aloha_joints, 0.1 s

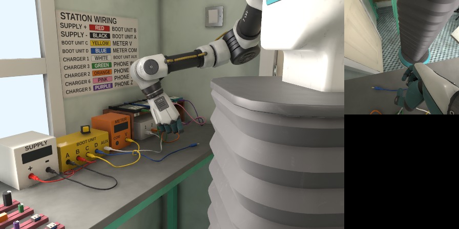R joints -20 62 111 67 -105 -79, 185 -491 99, -28 -56 -78, -37 81 -46, 12, tips 17 28 106, 17 66 108, 7 43 74, -10 40 66, -22 40 59. Torso joints 433. Base. Camera 245 434 361, -5 -97 -23, -100 5 0
[-0.348, 1.079, 1.941, 1.177, -1.836, -1.379, 0.12, 0.017, 0.028, 0.106, 0.017, 0.066, 0.108, 0.007, 0.043, 0.074, -0.010, 0.040, 0.066, -0.022, 0.040, 0.059, 0.433, 0.000, 0.000, 0.000]

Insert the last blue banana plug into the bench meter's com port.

[-0.395, 1.152, 1.844, 1.329, -1.796, -1.698, 0.13, 0.018, 0.027, 0.107, 0.017, 0.066, 0.108, 0.007, 0.044, 0.074, -0.010, 0.040, 0.066, -0.021, 0.039, 0.059, 0.433, 0.000, 0.000, 0.001]
